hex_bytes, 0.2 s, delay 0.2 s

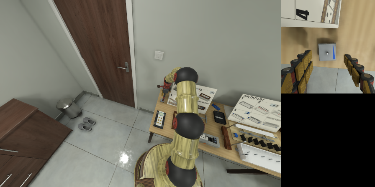R 266 878 664, 0 100 0, -20 0 -98, 67. Base. Camera 1742, 0 77 63, 100 0 0

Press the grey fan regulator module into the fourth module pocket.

8077ED8E48008008007E1800800800
